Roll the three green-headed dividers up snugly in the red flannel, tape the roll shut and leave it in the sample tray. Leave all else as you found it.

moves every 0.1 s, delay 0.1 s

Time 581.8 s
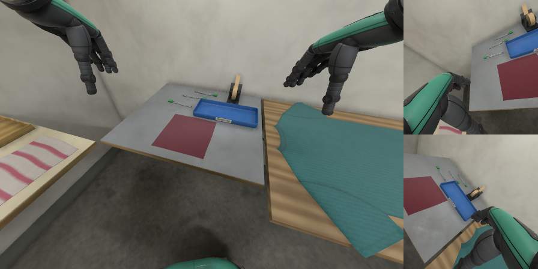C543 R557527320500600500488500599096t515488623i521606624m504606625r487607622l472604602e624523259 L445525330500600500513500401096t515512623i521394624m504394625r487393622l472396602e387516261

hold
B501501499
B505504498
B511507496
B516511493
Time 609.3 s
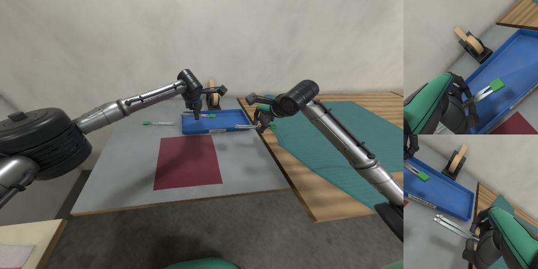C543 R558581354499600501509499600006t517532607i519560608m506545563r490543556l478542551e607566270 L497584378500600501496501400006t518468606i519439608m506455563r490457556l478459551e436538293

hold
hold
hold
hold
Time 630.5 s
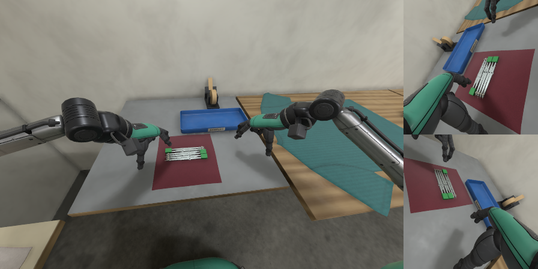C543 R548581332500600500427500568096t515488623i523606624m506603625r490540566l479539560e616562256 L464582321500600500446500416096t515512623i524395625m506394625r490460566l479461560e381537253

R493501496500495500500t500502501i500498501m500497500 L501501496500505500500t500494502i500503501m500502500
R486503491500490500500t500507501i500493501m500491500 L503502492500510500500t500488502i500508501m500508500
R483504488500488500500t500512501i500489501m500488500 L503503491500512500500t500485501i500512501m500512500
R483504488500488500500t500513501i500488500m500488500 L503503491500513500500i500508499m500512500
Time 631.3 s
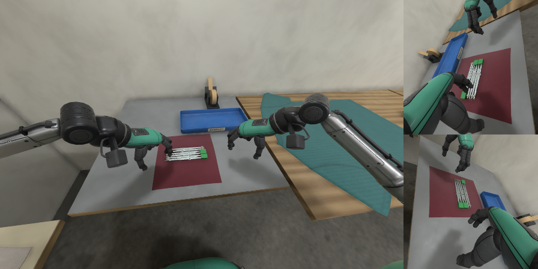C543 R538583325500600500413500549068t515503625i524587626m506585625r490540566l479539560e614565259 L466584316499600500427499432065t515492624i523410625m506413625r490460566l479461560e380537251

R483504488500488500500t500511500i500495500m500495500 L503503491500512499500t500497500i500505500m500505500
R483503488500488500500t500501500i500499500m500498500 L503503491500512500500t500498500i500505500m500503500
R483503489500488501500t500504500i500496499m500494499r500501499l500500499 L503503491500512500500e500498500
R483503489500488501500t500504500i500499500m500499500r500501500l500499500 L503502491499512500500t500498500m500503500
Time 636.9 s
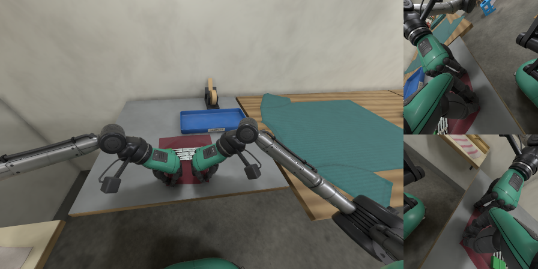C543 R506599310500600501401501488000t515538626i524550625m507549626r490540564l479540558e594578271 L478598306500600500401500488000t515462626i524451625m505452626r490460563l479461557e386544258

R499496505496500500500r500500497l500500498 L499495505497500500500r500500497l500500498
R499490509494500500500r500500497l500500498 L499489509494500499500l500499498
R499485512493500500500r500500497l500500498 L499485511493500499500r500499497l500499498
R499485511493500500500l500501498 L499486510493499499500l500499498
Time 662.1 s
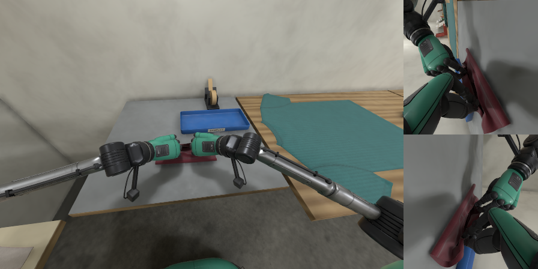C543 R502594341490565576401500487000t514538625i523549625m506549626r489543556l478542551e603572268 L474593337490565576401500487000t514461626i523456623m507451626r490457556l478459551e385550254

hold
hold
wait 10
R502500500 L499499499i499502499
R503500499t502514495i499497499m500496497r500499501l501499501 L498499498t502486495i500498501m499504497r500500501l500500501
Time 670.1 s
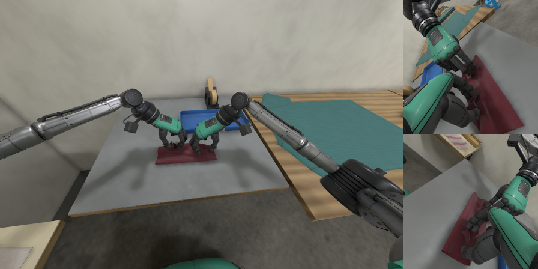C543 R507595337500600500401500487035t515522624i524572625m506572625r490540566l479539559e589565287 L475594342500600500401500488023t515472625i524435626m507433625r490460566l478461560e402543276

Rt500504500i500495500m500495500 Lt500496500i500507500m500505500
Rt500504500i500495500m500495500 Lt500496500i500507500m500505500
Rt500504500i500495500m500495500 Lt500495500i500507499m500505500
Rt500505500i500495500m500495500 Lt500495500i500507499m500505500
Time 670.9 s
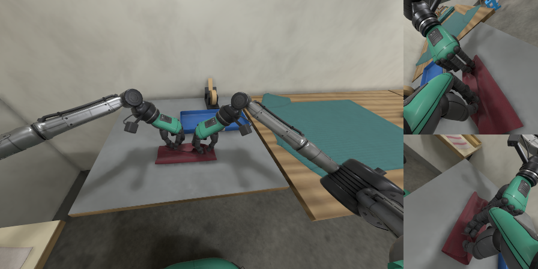C543 R507595337500600500401500487010t515534625i524559626m506559625r490540566l479539559e589565287 L475594342500600500401500488000t515462625i525450626m507447626r490460566l478461560e402543276

Rt500505500i500494500m500495500 Lt500492499m500507499
Rt500505500i500494500m500495500 Lt500494498i498504499m499503498
Rt500505500i500494500m500495500 Lt501487496i497506498m499506497r500500499l500500499
Rt500505500i500494499m500495500 Lt502482494i497509497m499509495r500500497l501500497
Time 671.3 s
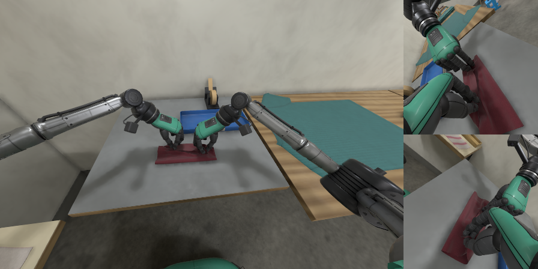C543 R507595337500600500401500487000t515539625i524553626m506553625r490540566l479539559e589565287 L475594342500600500401500488000t514462626i525451625m507448627r490460566l478461560e402543276

Rt500506500m500494500 Lt502480493i497510496m499510495
Rt500507499i499496499 Lr500500497l501499497
Rt500507498i498496499m500496498r500500499 Lr500500497
Rt501514495i498493497m499493495r500501498l500501499 Li496508497r500500497l500500498
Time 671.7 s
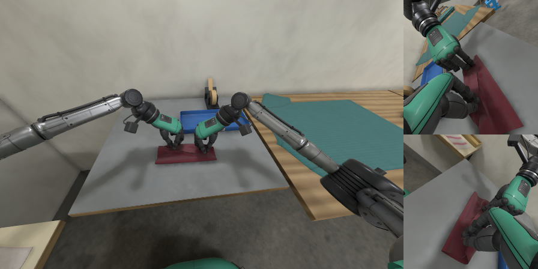C543 R507595337500600500401500487000t515539626i525550626m507551627r490540566l479539559e589565287 L475594342500600500401500488000t514461626i525452625m507449627r490460562l479460556e402543276

Rt501519493i497491496m499491494r500500497l500500497 Lr500500497l500500498
Rt502520493i497491497m499490495r500500497 Lr500500497l500500498
Rr500500497l501500497 Ll500499498
Rr500500497 Lr500499498l500499498
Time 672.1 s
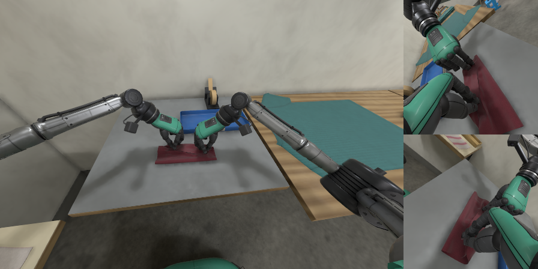C543 R507595337500600500401500487000t515540626i524548625m508551627r490540563l479539556e589565287 L475594342500600500401500488000t514461626i524452625m507449627r490460559l479460553e402543276

R500500500r500500497l501501498 Ll500499498
Rr500500497l500500498 L501500500r500499499
Rl500500498 Lr500499499l500499499
Rr500501497l500500498
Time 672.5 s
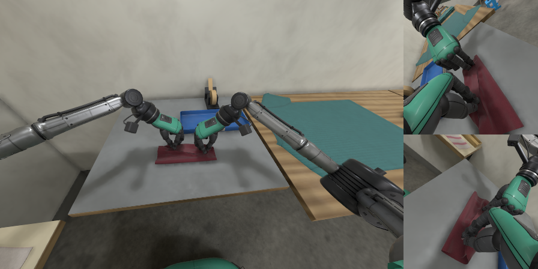C543 R507595337500600500401500487000t515540626i525548625m508551627r490540559l479540554e589565287 L475594342500600500401500488000t514461626i524452625m507449627r490459557l478459551e402543276

Rl500501498 Lr499499499
R499500500 Lr499499499
Rr500501499l500501499 Lr499499499
Rl500501499
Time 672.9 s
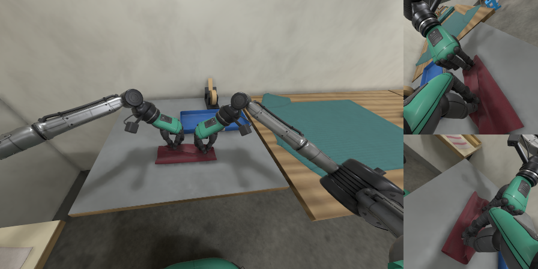C543 R507595337500600500401500487000t515540626i525548625m508551627r490541557l479541551e589565287 L475594342500600500401500488000t514461626i524452625m507449627r490458556l478458551e402543276

Rr500501499
Rr499501499 L501500500r500499500
R500500500r499502499
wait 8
R500499499503500500500 L501498494504500501500
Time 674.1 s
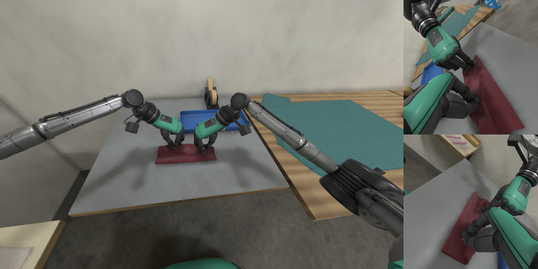C543 R507595337500600500401500487000t515540626i525548625m508551627r490543556l478541551e588565287 L476594342500600500401500488000t514461626i524452625m507449627r490457556l478458551e402543276

R501498498506500501500 L501496490508500501500
R501498497507500501500 L500495487510500501500
R501498497507500501500 L500497488510500501500e485494488
R500499498507500501500 L501499489509500501500
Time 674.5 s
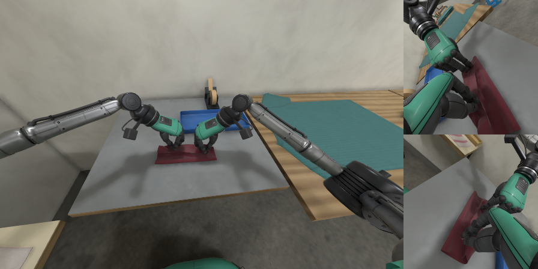C543 R507595337499600506401500487000t515540626i525548625m508551627r490543556l478541551e591566285 L476593339499600509401500488000t514461626i524452625m507449627r490457556l478458551e398542272

R501500498507500501500 L501500490507500501500
R501499498508500501500 L501500491506500501500
R501500497508500501500 L501501491506500500500
R501501496508500501500 L502501490506500500500
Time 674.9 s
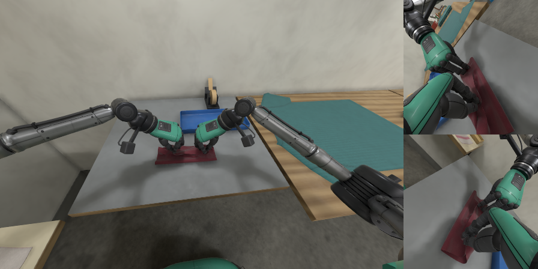C543 R507595337498599517401500487000t515540626i525548625m508551627r490543556l478541551e594566283 L476593335497598520401500488000t514461626i524452625m507449627r490457556l478458551e393540268

R501501497508500501500 L501501491505500501500
R501500498505500501500 L501501494503500501500
hold
hold
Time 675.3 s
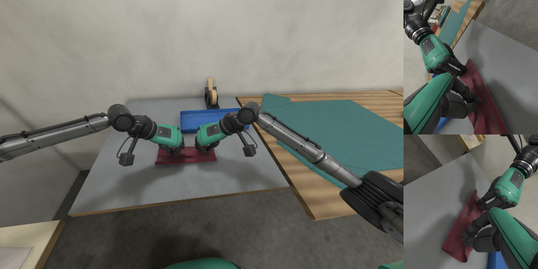C543 R508595336496596527401500487000t515540626i525548625m508551627r490543556l478541551e597567280 L477593332496596527401500488000t514461626i524452625m507449627r490457556l478458551e391540266

hold
hold
hold
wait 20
R500500500499500500500t501516494i497494498m498493496r500499501l500500501 L499500499499500500500t502483494i498506498m499507496r500500501l500501501
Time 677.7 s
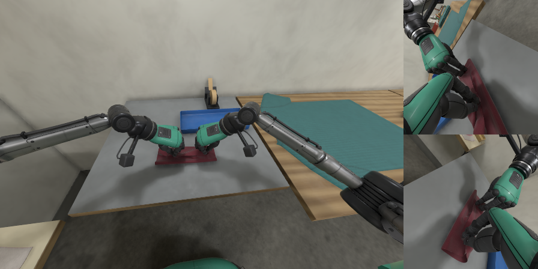C543 R508595336496596527401500487000t515540626i525548625m508551627r490543556l478541551e597567280 L477593332497596527401500488000t514461626i524452625m507449627r490457556l478458551e391540266

R500500500497500499500t500506497i499502500m498500498r500500503l500500503 L499500499497500499500t502493497i500496501m499500498r500502503l501502503
R501500500496500499500t500496499i501510501m499508499r500498505l501498507 L499501499496500499500t501503499i500490501m500492499r500501505l501502506
R501501500496500499500t500493499i500511500m499510499r500498508l501498505 L499501500496500499500t501507499i500487501m500491499r500502507l501502507
R501501500496500500500t500491500i499512500m500509500 L499501500497500500500t501509500i499487500m500492500
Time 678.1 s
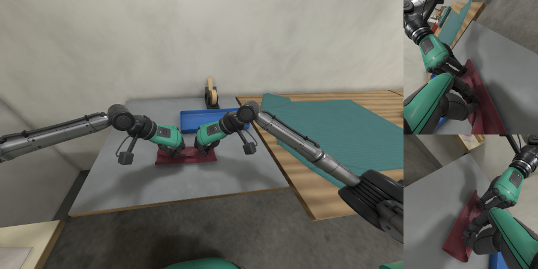C543 R508595336497597523401500487001t515539624i524554626m506556625r490542560l478540556e596566280 L476594331498597523401500488001t515461624i524446626m506444625r490458560l479460555e391540266

R501500500497500500500t500495500i499506500m500504500r500499504l500500502 L498500499497500500500t500505500i499495499m500496500r500502503l500500502
R503500500498500500500i500502500 L498500499m500499500r500500502l500500501
R503500500498500500500r500500501l500500502 L498500499498500500500
R504500500498500499500i500499500 L497500499498500500500i500501500
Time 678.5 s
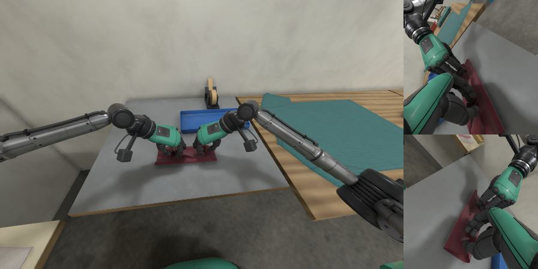C543 R509596336497598519401499487015t515532624i524562625m506562625r490540566l478540558e596566281 L475594331498598519401500488015t515468624i523438625m506438625r490460565l478461559e391541266

R505499500498500499500 L496499499498500500500
R507500499498500500500 L493500498498500500500
R508500499498500500500 L490500497
R508500499 L488500496498500499500
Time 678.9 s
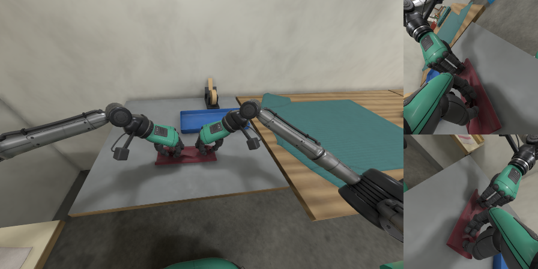C543 R511596335498599515401499487014t515532624i524561625m506562625r490540566l478539559e597566280 L473594330498599516401500488014t515468624i523439625m506438625r490460566l478461559e390541265

R508500500498500499500 L488499496
R509500500 L487500497498500500500
R510500500498500500500 L487500496
R511500500498500500500 L486500496498500500500
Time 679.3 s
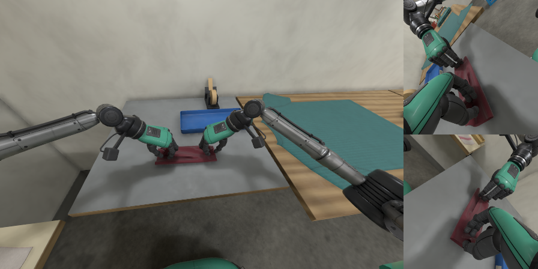C543 R515596335498599513401500487014t515532624i524561626m506562625r490540566l478539559e598565280 L468594329498599514401500488014t515468624i523439625m506438625r490460566l478461559e388541262

R511499500498500500500 L485500496498500500500e494496492
R511497501497500499500 L485500496498500500500
R511493502496500499500 L485499496498500500500
R510484504494500499500 L486495498496500499500
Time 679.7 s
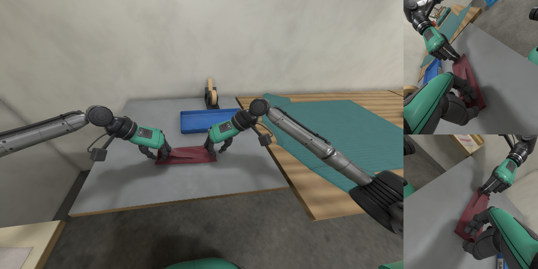C543 R520595336499600509401500487014t515532624i524561626m506562625r490540566l478539559e600564279 L461594327499599511401500488014t515468624i523439625m506438625r490460566l478461559e385540258

R509478507492500499500 L486488500494500499500
R503479515491500499500 L488482503493500500500
R497483523492500499500 L490479506492500500500
R491485528493500499500 L494481516492500499500
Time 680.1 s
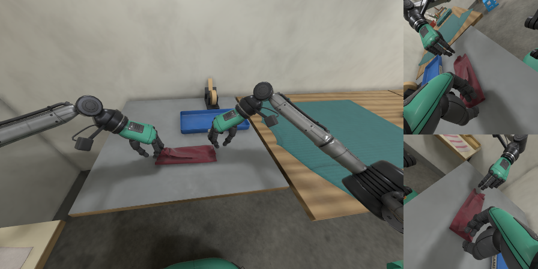C543 R521587341499600497401499487014t515532624i524561626m506562625r490540566l478539559e594561286 L456588328500600502401500488014t515468624i523439625m506438625r490460566l478461559e385538259

R490487529494500498500 L498485525493500499500
R493493520496500499500 L502487530493500499500
L503489530494500500500e523494527
R500499500 L502493518
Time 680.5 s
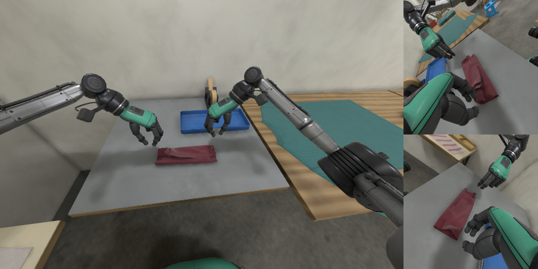C543 R519583349501600490401499487014t515532624i524561626m506562625r490540566l478539559e586557293 L456583337502600493401501488014t515468624i523439625m506438625r490460566l478461559e391538266

L501496506
hold
hold
hold
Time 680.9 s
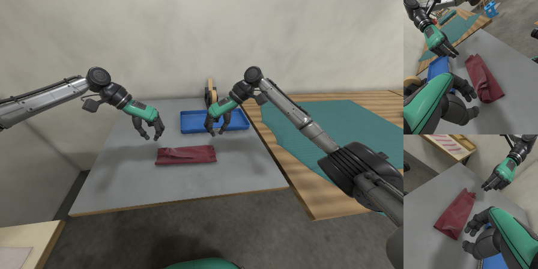C543 R518583349501600491401499487014t515532624i524561626m506562625r490540566l478539559e586557293 L456581340501600491401500488014t515468624i523439625m506438625r490460566l478461559e395536271

hold
Rt500499500i500502500m500499500
Rt500490502i500513503m499492494
Rt500474502i498529502m499482476
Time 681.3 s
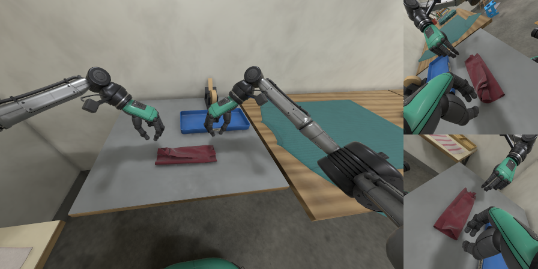C543 R518583349501600491401499488016t515531625i524563626m506561625r490540566l478539559e586557293 L456581340501600491401500488014t515468624i523439625m506438625r490460566l478461559e395536271

R500500500t500463500i495536499m500483460
Rt500467497i495529496m501493461
Ri494515496m501499479
Rm500500493
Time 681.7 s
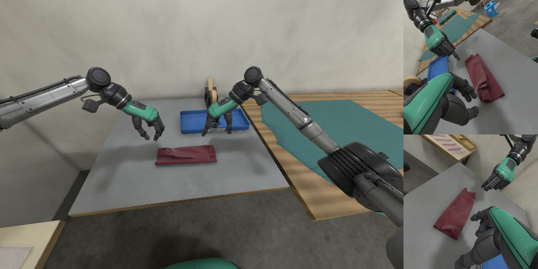C543 R519583349501600491401499488068t515490624i518604625m506543578r490540566l478539559e586557293 L456581340501600491401500488014t515468624i523439625m506438625r490460566l478461559e395536271

Rm500501496
hold
Rm500501498 B502499502
B507498506
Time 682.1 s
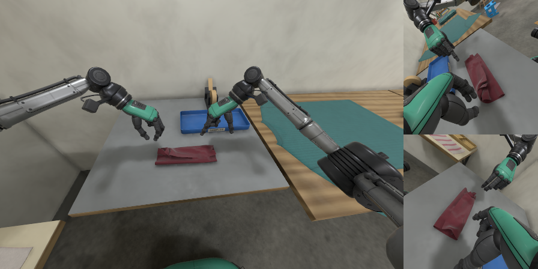C543 R518583349501600491401500487072t515488623i516605624m506544575r490540566l478539559e586557293 L456581340501600492401500488014t515468624i523439625m506438625r490460566l478461559e395536271

B515496512
B523494518
B529492523
B532491525
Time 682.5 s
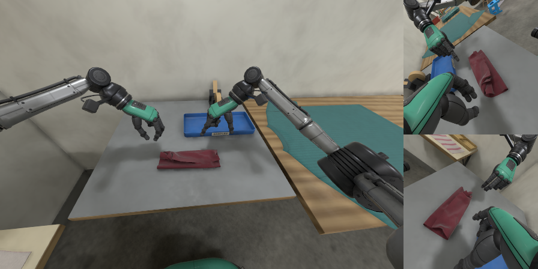C543 R518583349501600491401499488072t515488623i516605624m506544575r490540566l478539559e586557293 L456581340501600492401500488014t515468624i523439625m506438625r490460566l478461559e395536271

B532491526
B531492525
B528492523
B522494518
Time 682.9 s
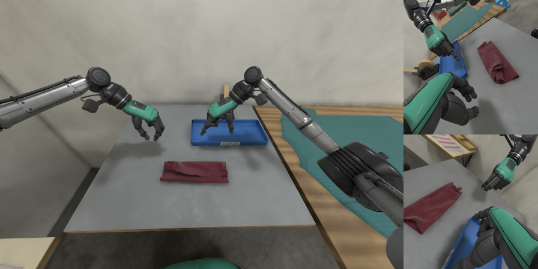C543 R518583349501600491401499488072t515488623i516605624m506544575r490540566l478539559e586557291 L456581340501600491401500488014t515468624i523439625m506438625r490460566l478461559e395536270

B514496512
B507498505
hold
L500498498500500500500
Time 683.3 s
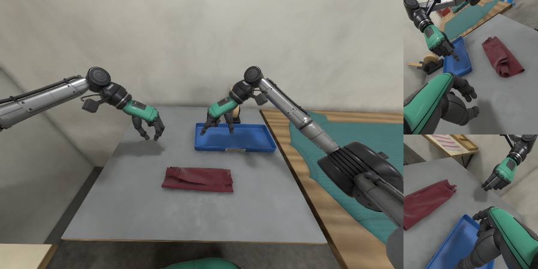C543 R518583349501600491401500487072t515488623i516605624m506544575r490540566l478539559e586557293 L456581340501600491401500488014t515468624i523439625m506438625r490460566l478461559e395536271

hold
hold
R505497507504501500500t500507502i499498501
R510494514508502500500t500513501i499492501
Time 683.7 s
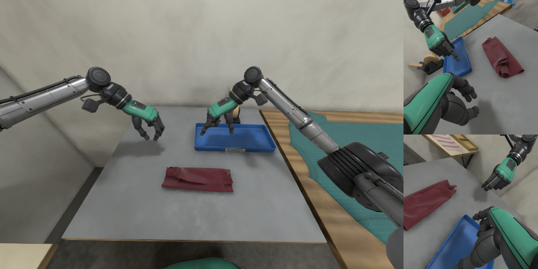C543 R519583350501600493401500488070t515489623i515605624m506544575r490540566l478539559e586557293 L456581340501600491401500488014t515468624i523439625m506438625r490460566l478461559e395536271

R513493517510502501500t500515501i500489501
R512494517510502501500t500511500i500487501
R512494517510502500500t500510500i500487500
R512494517510502500500t500511500i500488500
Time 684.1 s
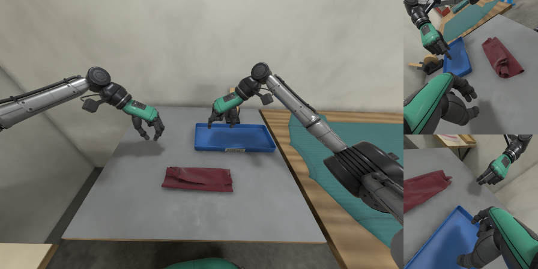C543 R523581357500600505400500491048t515505625i515591626m506544575r490540566l478539559e588556292 L456581340501600491401500488014t515468624i523439625m506438625r490460566l478461559e395536271

R513494517510502501500t500505500i500491500
R512494517510502501500t500503500
R512494517510502500500i500498500
R512494517510502500500t500506499i500494499m500500498r500500499l501500499
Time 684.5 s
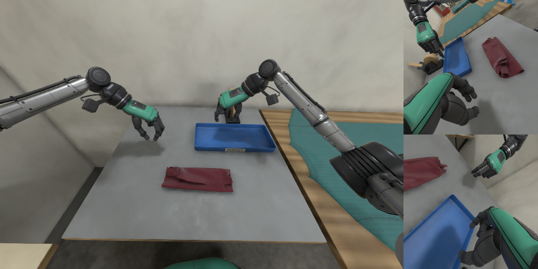C543 R529578364499598519400501493034t515512625i515579626m506544575r490540566l478539559e591555291 L456581340501600491401500488014t515468624i523439625m506438625r490460566l478461559e395536271

R512494517510502501500t500502500i500500499m500499500r501500500l501500500
R512494517509502501500i500501500r500500501
R513494517509502500500m500500501r500500501
R512494517510502500500
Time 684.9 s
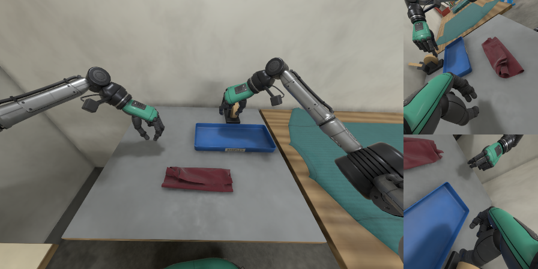C543 R534576372499595532400501496031t515515625i515579625m506543574r490540566l479539559e593555290 L456581340501600491401500488014t515468624i523439625m506438625r490460566l478461559e395536271

R512495517510502500500
R512495517510502500500
R512494517510502501500
R512494517510502501500
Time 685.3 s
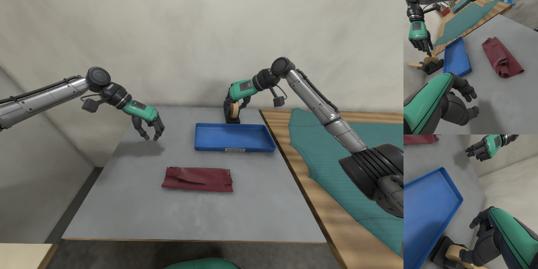C543 R539574380501589545400501499032t515514625i515579625m506544575r490540566l479539559e594554289 L456581340501600491401500488014t515468624i523439625m506438625r490460566l478461559e395536271

R512494517510502500500
R512495516510502500500
R507497510
R503499504
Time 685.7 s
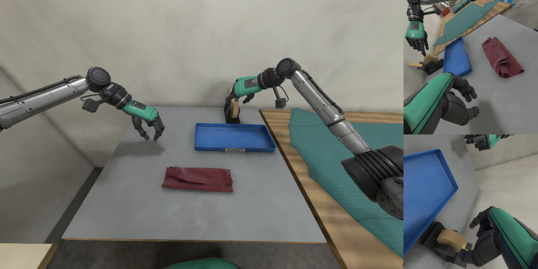C543 R544571387501582557400500502032t515514625i515579625m506544575r490540566l479539559e595555288 L456581340501600491401500488014t515468624i523439625m506438625r490460566l478461559e395536271

R500499500501500500500
hold
hold
R499508504t500503500i500497500
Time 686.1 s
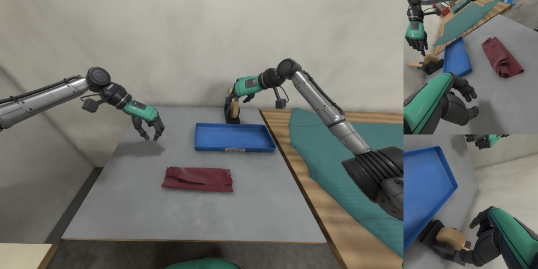C543 R544571388501582557400500502032t515514625i515579625m506544575r490540566l479539559e595555288 L456581340501600491401500488014t515468624i523439625m506438625r490460566l478461559e395536271

R499517509t500506500i500495500
R499521510i500495500
R499518509t500504500m500500499r500500499
R500513508t500501500
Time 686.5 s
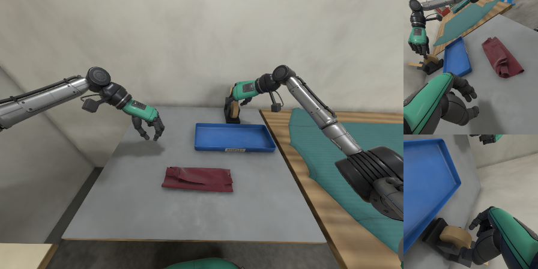C543 R544578391501582557400500502024t515520625i515574625m506544575r490540566l479539559e593556289 L456581340501600491401500488014t515468624i523439625m506438625r490460566l478461559e395536271

R500509506t500505499i500495499
R500505503t500500499i500499500m500500501
R500502501t500499500i500501500m500500501
hold
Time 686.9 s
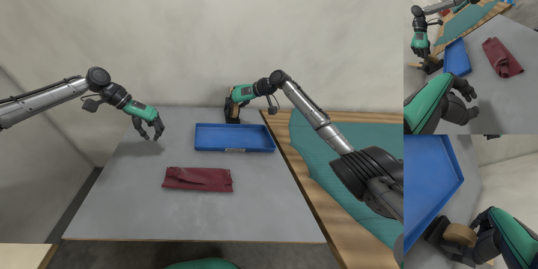C543 R544581393501582557400500502021t515522624i515572625m506543574r490540566l479539559e591557290 L456581340501600491401500488014t515468624i523439625m506438625r490460566l478461559e395536271

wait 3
R500499500
R500498500
hold
hold
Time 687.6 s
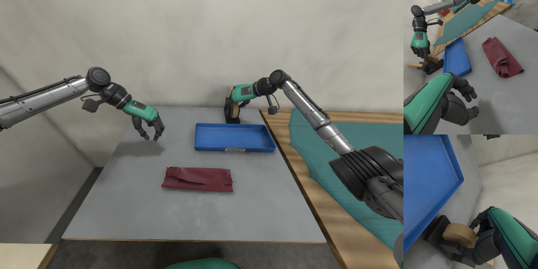C543 R544581393501582557400500502023t515520624i515573625m506543574r490540566l479539559e591557290 L456581340501600491401500488014t515468624i523439625m506438625r490460566l478461559e395536271

hold
Rt500505500i500496500
hold
Rt500505500i500496500
Rt500504500i500496500
Rt500504500i500496500
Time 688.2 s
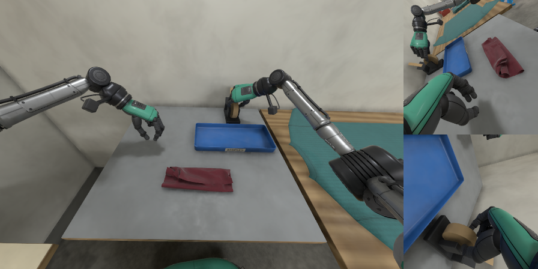C543 R544581393501582557400500502016t515526624i515570625m506543574r490540566l479539559e591557290 L456581340501600491401500488014t515468624i523439625m506438625r490460566l478461559e395536271

Rt500504500i500496500
Rt500499500i500496500
Rt500499500i500496500
Ri500496500
